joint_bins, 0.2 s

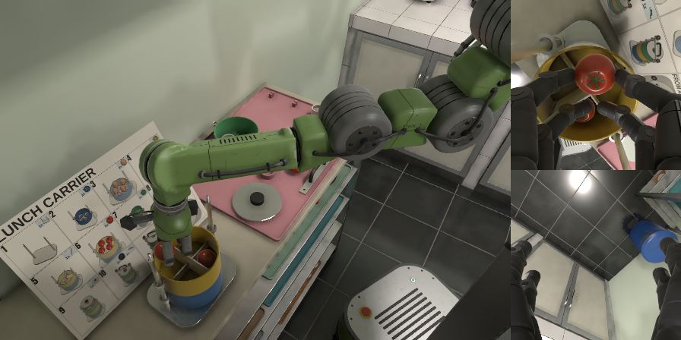R joints 32 -24 76 59 124 143 27, 409 -397 201, 0 0 -100, 42 91 0, 126, tips 18 -74 147, 18 74 147, -18 74 147, -18 -74 147. L joints 69 22 58 9 154 98 -109, 301 725 166, 11 9 -99, 98 -17 9, 36, tips 19 25 147, 18 -27 147, -18 -11 143, -18 10 143. Torso joints 842. Base. Camera -171 815 859, 59 -37 -72, -53 -85 0

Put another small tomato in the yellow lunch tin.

128 128 128 128 129 127 129 255 128 128 128 128 128 128 128 128 128 128 128 128 128 129 125 129 128 127 129 44 128 130 129 128 125 129 128 125 128 128 130 128 128 128 128 128
